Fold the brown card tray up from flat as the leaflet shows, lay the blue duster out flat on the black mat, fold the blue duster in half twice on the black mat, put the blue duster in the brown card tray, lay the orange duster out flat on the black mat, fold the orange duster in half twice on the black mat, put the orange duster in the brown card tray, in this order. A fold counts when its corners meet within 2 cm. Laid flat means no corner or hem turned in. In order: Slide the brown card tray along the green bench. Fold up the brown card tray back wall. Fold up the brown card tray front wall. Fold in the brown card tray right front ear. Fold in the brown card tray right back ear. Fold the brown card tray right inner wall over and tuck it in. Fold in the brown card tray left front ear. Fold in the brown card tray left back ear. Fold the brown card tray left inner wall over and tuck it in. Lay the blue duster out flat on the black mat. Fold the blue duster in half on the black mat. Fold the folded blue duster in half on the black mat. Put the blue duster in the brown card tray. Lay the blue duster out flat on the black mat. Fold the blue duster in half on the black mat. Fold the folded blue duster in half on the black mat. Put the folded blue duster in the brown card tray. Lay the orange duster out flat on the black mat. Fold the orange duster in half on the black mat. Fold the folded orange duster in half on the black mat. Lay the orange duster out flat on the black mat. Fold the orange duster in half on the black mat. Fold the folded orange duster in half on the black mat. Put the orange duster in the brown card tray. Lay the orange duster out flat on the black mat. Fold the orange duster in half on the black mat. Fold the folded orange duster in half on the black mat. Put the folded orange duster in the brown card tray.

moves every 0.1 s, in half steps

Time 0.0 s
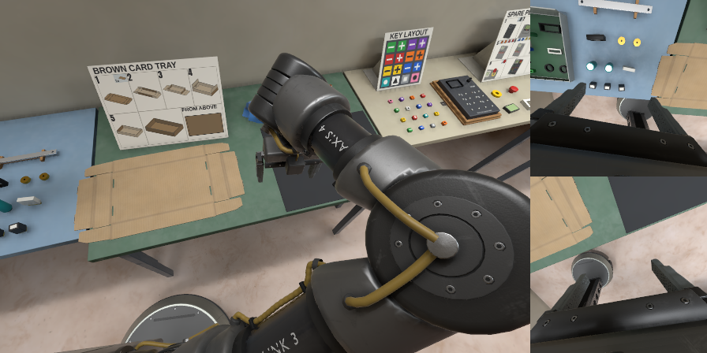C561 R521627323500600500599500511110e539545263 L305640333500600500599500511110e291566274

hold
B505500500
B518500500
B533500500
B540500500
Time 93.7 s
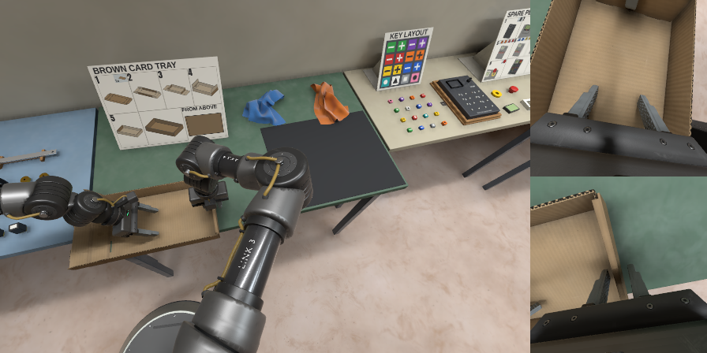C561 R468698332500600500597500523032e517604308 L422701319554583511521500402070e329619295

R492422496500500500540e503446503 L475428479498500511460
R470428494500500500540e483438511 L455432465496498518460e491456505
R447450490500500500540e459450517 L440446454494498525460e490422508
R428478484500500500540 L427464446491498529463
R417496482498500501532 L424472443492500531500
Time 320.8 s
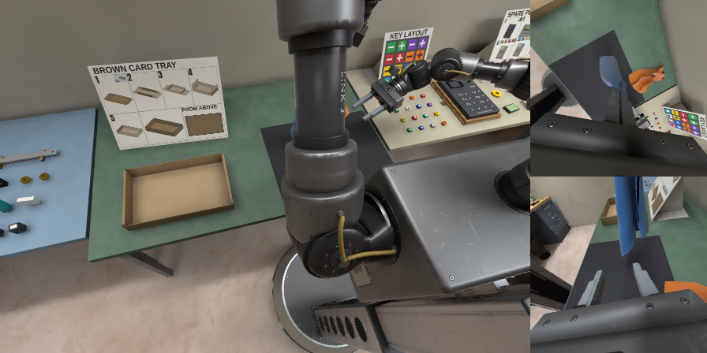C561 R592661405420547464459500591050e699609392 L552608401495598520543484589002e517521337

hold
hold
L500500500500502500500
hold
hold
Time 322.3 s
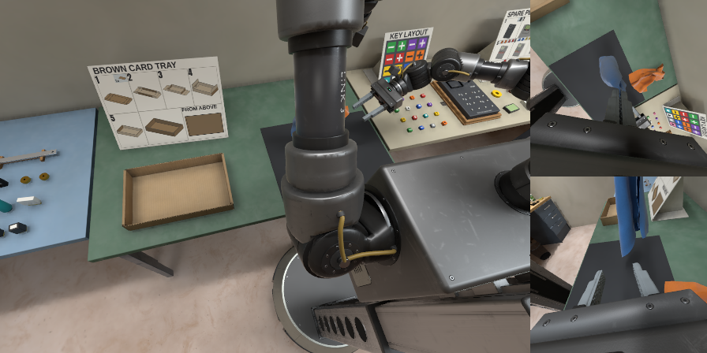C561 R592661405420547464459500591050e699609392 L552608401495598520544484588002e517521337

hold
hold
hold
hold
hold
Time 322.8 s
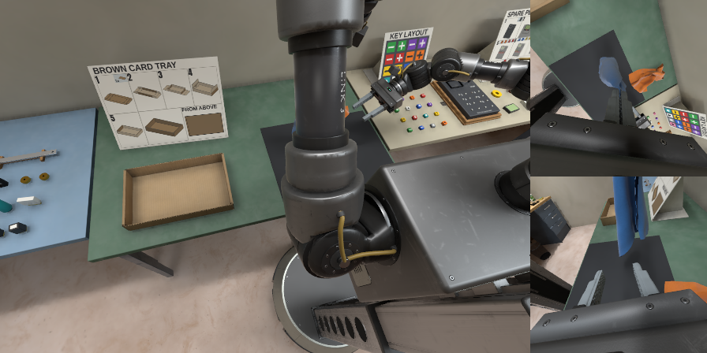C561 R592661405420547464459500591050e699609392 L552608401495598520544484588002e517521337

hold
R492502500500506502503
R482504500501514506496
R471506500500522510500
R465508500499528512490
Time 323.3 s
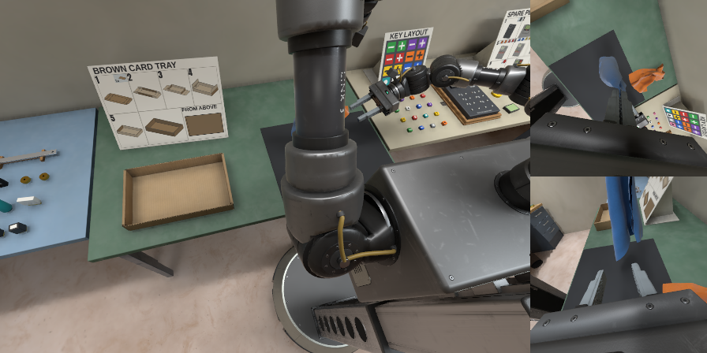C561 R588662406414544472468499595043e700612390 L552608401495598520544484588002e517521337

R461510501499532512500
R458508503499532512500
R460508503499532514500
R461508501499532514495
R463508502499534514500
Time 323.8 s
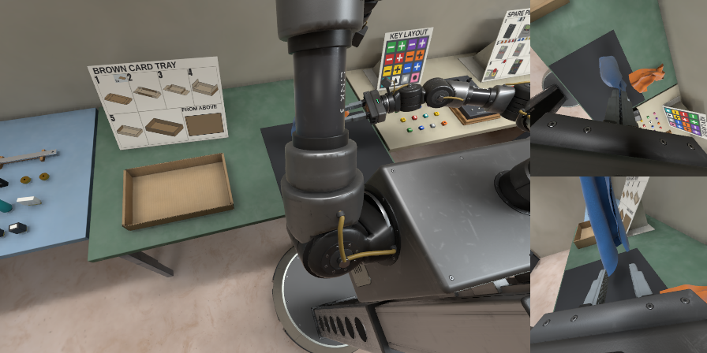C561 R578664406406534496495498600038e701624386 L552608401495598520544484588002e517521337

R463508502499532514497
R462508504499532514500e485550486
R464508504499532512500
R471508502500528510500
R478506499498520508500
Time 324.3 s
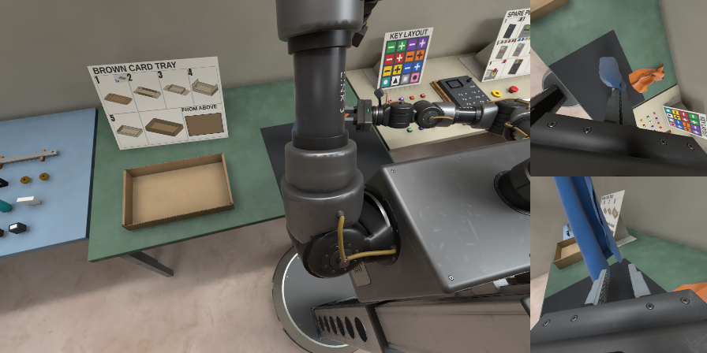C561 R570666407405524520521499598035e698637383 L552608401495598520544484588002e517521337

R488502499499510506500
R496500501500504502503
hold
hold
R498500498500500500496
hold
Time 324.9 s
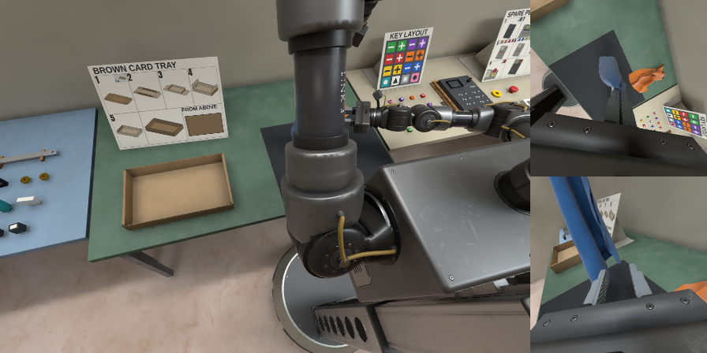C561 R569666407405523523524500597038e696639382 L552608401495598520544484588002e517521337

hold
R500498500500500500507
hold
hold
R487504505
R469508510
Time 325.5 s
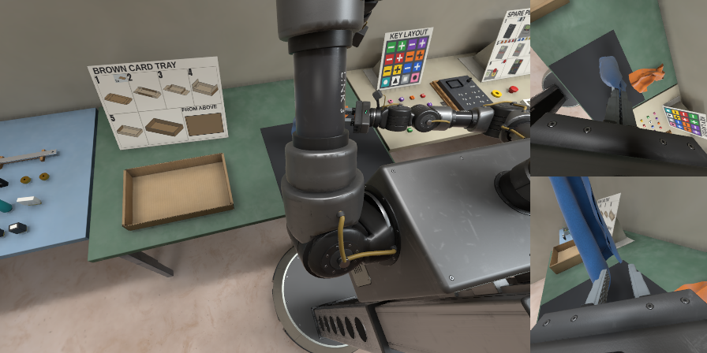C561 R569666407405523523524500597034e696640382 L552608401495598520544484588002e517521337

R454512514
R449512517
R449512517
R453510516
R467508511
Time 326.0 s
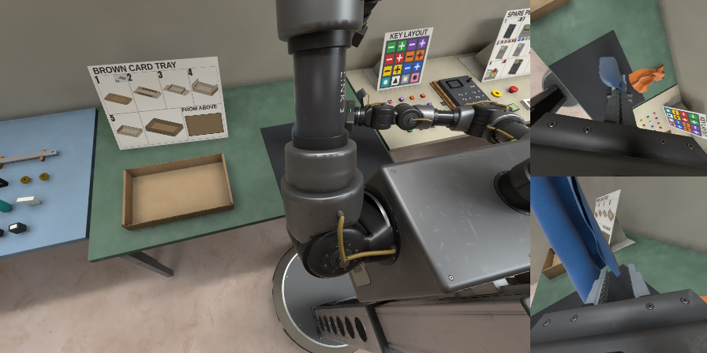C561 R557669411405523523524500597034e684643385 L552608401495598520544484588002e517521337

R478504507
hold
hold
hold
R500500500500500500482
hold
